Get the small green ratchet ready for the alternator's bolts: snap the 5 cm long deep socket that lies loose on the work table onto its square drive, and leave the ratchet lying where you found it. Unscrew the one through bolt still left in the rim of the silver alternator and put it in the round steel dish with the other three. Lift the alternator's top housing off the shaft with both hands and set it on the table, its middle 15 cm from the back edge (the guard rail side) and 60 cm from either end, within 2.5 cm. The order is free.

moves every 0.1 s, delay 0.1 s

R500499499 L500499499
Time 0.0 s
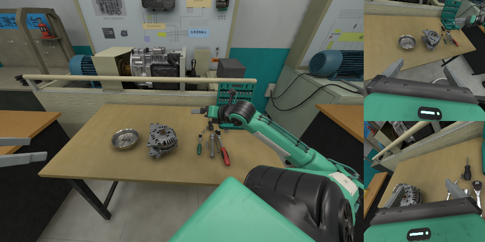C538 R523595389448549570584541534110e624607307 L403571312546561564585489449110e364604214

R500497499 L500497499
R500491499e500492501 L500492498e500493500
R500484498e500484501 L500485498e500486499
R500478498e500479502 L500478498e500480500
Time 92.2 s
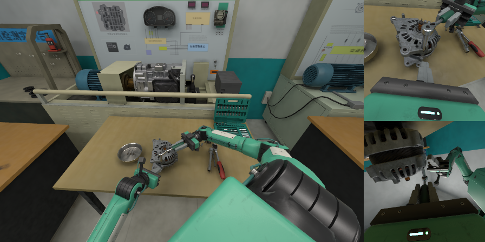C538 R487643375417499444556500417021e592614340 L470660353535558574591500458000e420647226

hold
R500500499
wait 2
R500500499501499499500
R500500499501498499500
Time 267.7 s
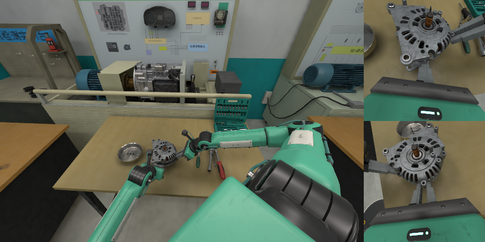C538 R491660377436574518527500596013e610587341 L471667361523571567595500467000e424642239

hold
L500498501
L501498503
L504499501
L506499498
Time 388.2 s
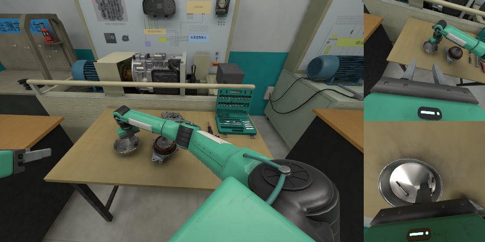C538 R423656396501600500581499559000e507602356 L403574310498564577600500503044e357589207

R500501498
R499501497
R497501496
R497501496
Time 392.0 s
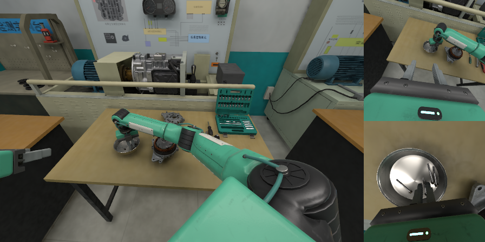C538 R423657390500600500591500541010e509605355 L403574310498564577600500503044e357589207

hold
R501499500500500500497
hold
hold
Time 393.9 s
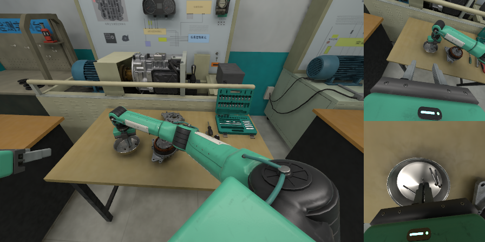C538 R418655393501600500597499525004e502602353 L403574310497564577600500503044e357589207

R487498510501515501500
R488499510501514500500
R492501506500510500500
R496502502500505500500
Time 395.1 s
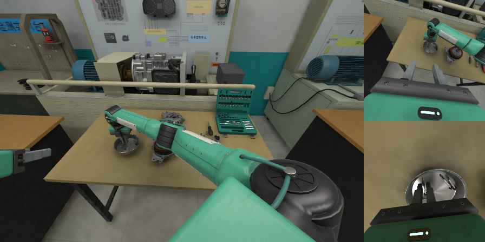C538 R410657399501600500600499498011e489595348 L403574310498564577600500503044e357589207

R502495499
R502493499
R501490499
R502488499500499501497
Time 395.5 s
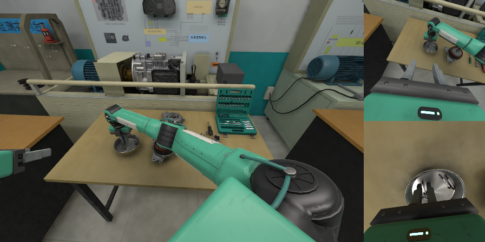C538 R410656399501600500600499498013e489594349 L403574310498564577600500503044e357589207

R506490498499495501500
R509494497499490500497
R512497496500487500500
R513498495500486500497e513509504
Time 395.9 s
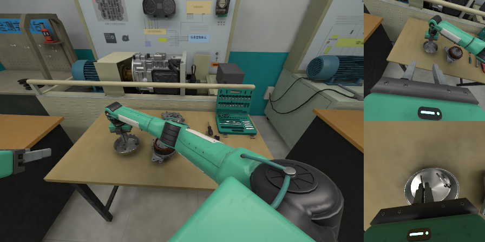C538 R413652398500600500600500509004e495596352 L403574310498564577600500503044e357589207

R514499496500485500500e512509503
R513498496499485500500
R514499496499485500500
R513498497500485500500
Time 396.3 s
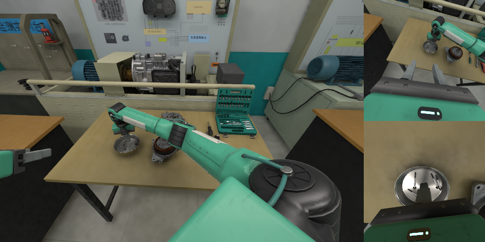C538 R418652397500600500596500528000e501599354 L403574310498564577600500503044e357589207

R511499497500488500500
R508499497499491500500
R504499498
R502498499500499500500
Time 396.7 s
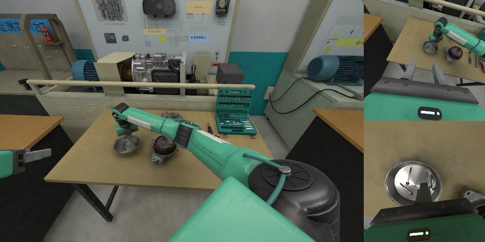C538 R422652396500600500589500546000e506601356 L403574310498564577600500503044e357589207

hold
hold
hold
R503500501
R505502503500499500500
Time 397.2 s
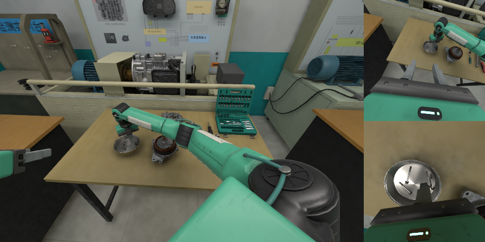C538 R422652396500600500588500547000e507601356 L403574310498564577600500503044e357589207

R507503505
R508504505500499500500
R507504504
R504504502
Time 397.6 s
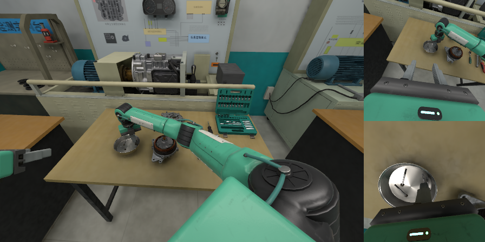C538 R425654398501600500588499548000e509601356 L403574310498564577600500503044e357589207

R502504501
R501504500
R501502499
R501501499
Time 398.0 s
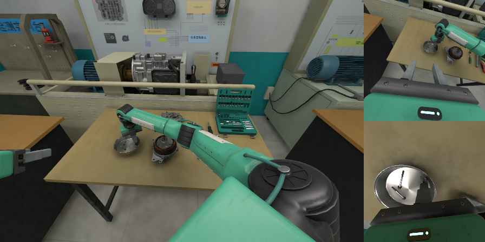C538 R426655399501600500588500548000e509602356 L403574310498564577600500503044e357589207

hold
hold
hold
R499502498500501500500
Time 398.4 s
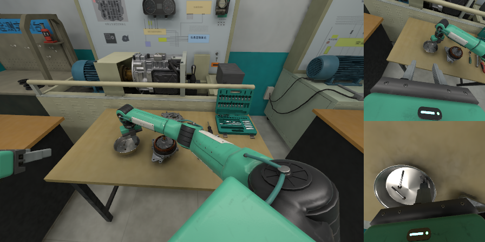C538 R426656399501600500588500548000e509602356 L403574310498564577600500503044e357589207

R498502497500503500500
R497502497500504500500
R496502497500505500500
R495502497501506500500
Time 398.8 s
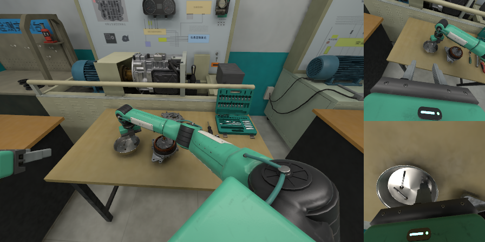C538 R424656398500600500590500544000e508602356 L403574310498564577600500503044e357589207

R495502497501506500500
R495502497500506500500
R495502497500506500500
R495502498500506500500
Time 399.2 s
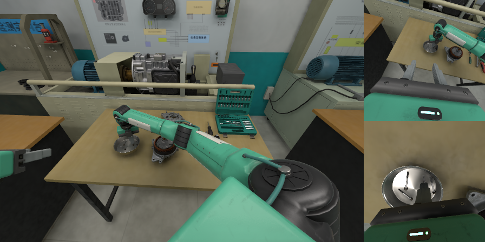C538 R422656397501600500593499536000e505602355 L403574310498564577600500503044e357589207

R495502498500506500500
R496502498500505500500
R497502498500504500500
hold
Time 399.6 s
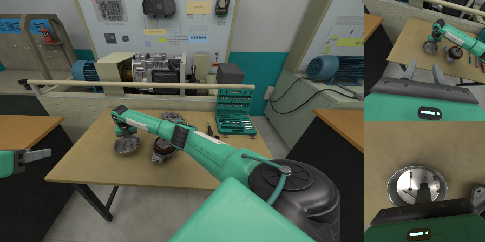C538 R419656397501600500596499527000e502601354 L403574310498564577600500503044e357589207

hold
hold
R502500499
R502497499501500501500
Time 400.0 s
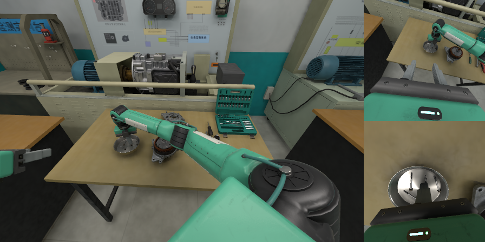C538 R419655397501600500596499527000e502601354 L403574310498564577600500503044e357589207

R502492498502500501500
R502487497503499501500
R503483496507497502500
R505482494510497503500
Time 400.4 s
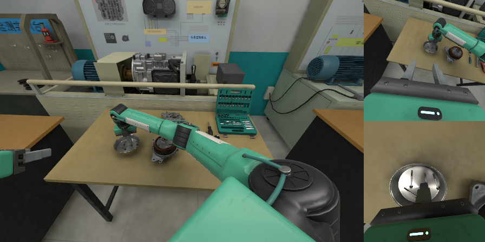C538 R420651396499600506596499529000e507602355 L403574310498564577600500503044e357589207

R504483493509497503500
R504487495507497502500
R502494497
R501498498501500501500
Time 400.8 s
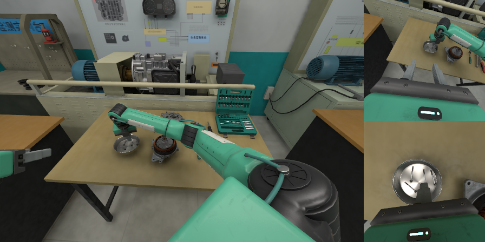C538 R421646393495599516595499532000e513603357 L403574310498564577600500503044e357589207

hold
R501499500500500500500
Re495502498
hold
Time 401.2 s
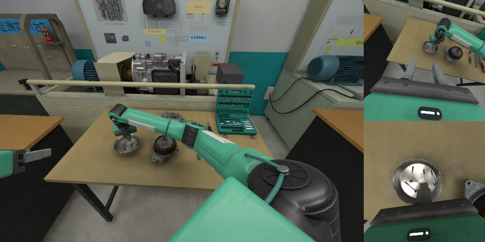C538 R421646393495599516595500532000e513603357 L403574310498564577600500503044e357589207

hold
R504502501498498499500
R508506503495496498500
R511510506493495498500
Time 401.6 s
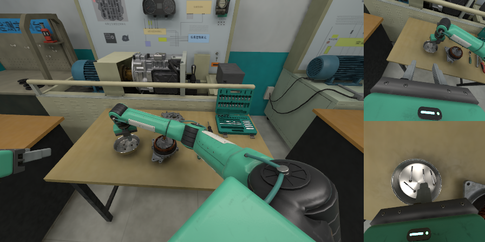C538 R422647394496599514594499534000e513603357 L403574310498564577600500503044e357589207

R513512507492494497500
R513513507492494497500
R511511505493496497500
R507509502496498498500
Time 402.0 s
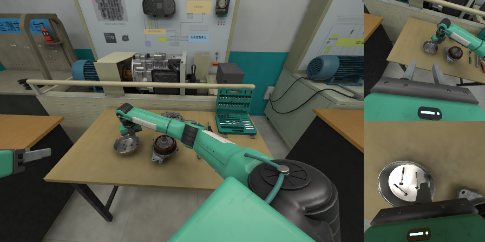C538 R427652397499600502591500542000e513603357 L403574310498564577600500503044e357589207

R503506500
R501505499
R501503499
R501502499
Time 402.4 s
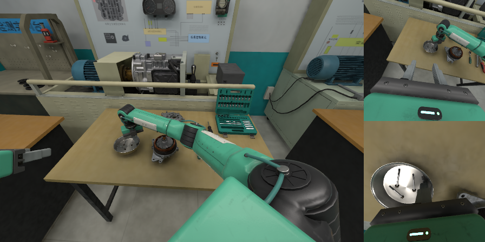C538 R428655398501600500590499543000e512603357 L403574310498564577600500503044e357589207

hold
hold
R499501499500501500500
R498501499500503500500
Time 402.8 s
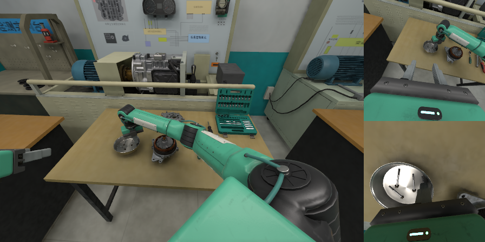C538 R428655398501600500590499543000e512603357 L403574310498564577600500503044e357589207

R495501498500505500500
R494501498500507500500
R494501498501507500500
R494501498501507501500
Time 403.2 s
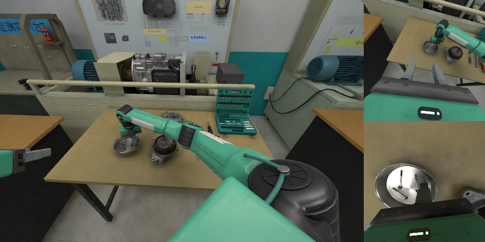C538 R426655397501600499593499535000e509603356 L403574310498564577600500503044e357589207

R495501498501506501500
R497501498500504500500
R499501498500502500500
hold
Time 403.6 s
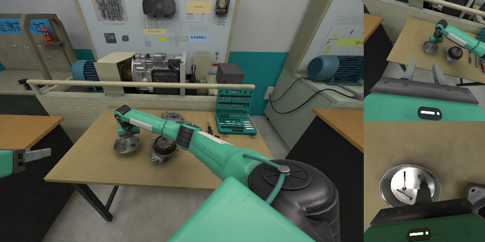C538 R423655397501600500596500529000e507603355 L403574310498564577600500503044e357589207

R501499499
R501496499501500500540
R501490498503500501540
R502485496506499502540
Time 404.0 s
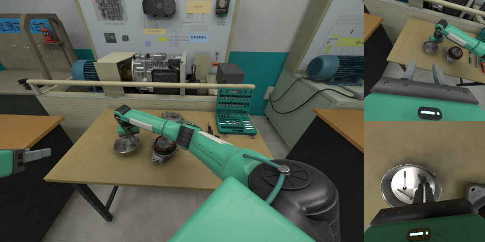C538 R424653396500600502596500528028e509603356 L403574310498564577600500503044e357589207

R504481494511498504532
R505478493514497505500
R505477493516496505500
R504478492516496505500e519505503
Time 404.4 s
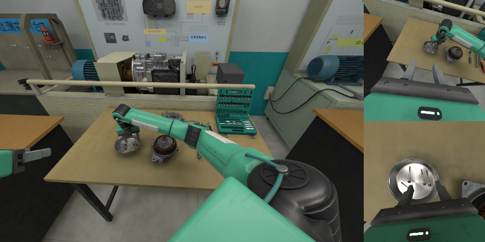C538 R425646394494598518595500532060e516604358 L403574310498564577600500503044e357589207

R504481493513497504500
R503485495509498503500
R502492496
R501498498501500500500
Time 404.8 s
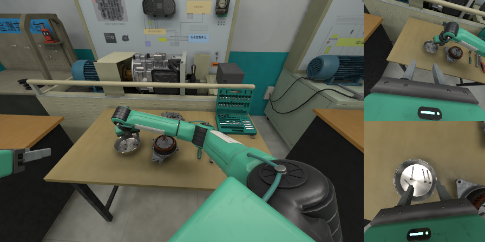C538 R426639391487593535594500535060e524605359 L403574310498564577600500503044e357589207

hold
hold
hold
R504488498503500501500
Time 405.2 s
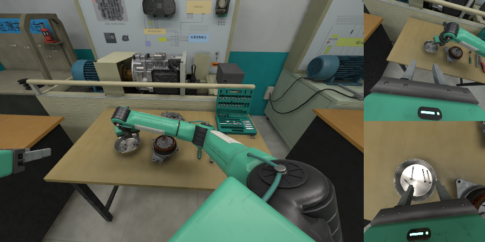C538 R426639391487593535594499535060e524605359 L403574310498564577600500503044e357589207

R507475496505500502500
R511463494507501503500
R514456493509501504500e514483510
R517455492510501504500e518476513
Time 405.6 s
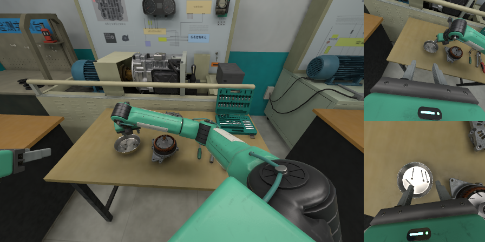C538 R430627389484589543594500535060e528603361 L403574310498564577600500503044e357589207

R521459492509501503500e520472514
R526466493508501502500e524474512
R531473494507502502500e526483507
R537481494506503502500e532491503
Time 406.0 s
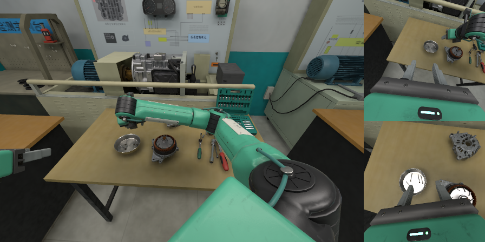C538 R440611386481581555594500533060e538592367 L403574310498564577600500503044e357589207

R542488494505503501500
R547492495504503501500
R549495495503503501500
R549496494503503500500
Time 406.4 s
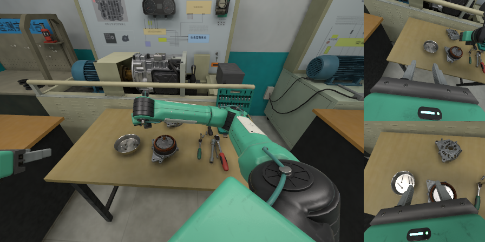C538 R458606384482577562596500529060e554589368 L403574310498564577600500503044e357589207

R550496494503503500500
R550496494504504501500
R550496495504504501500
R550495495503503501500
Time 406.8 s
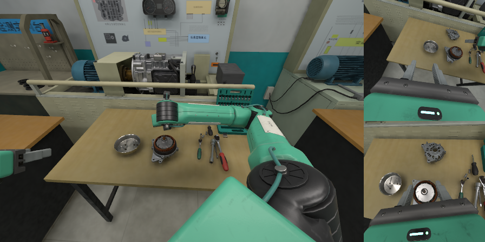C538 R480605381484573567597500524060e575585364 L403574310498564577600500503044e356589207

R550495494503503501500
R550495494504503500500
R548495494504504500500
R539496495503503500500
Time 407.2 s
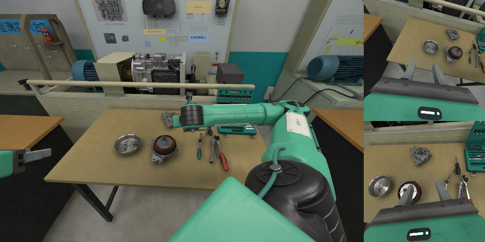C538 R504603379486568572598500519060e604570351 L403574310498564577600500503044e356590207

R529497496502502500500
R516498498
hold
R500499499
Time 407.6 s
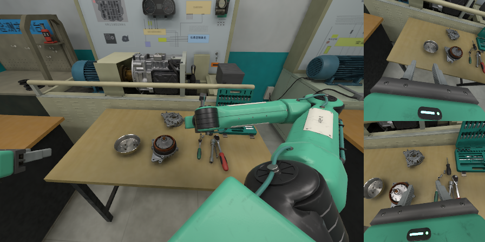C538 R512603379487567573599500517060e611563346 L403574311498564577600500503044e356590207

hold
hold
hold
hold
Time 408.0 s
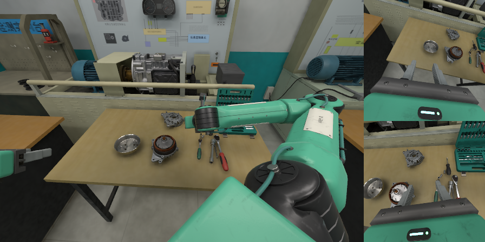C538 R512603378488567573599500517060e611563346 L403574311498564577600500503044e356590207

R500499499
hold
hold
hold
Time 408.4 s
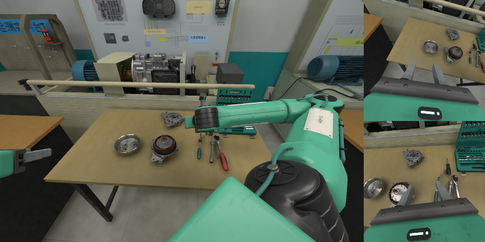C538 R512603379488567573599500517060e611563345 L403574311497564577600500503044e356589207

done
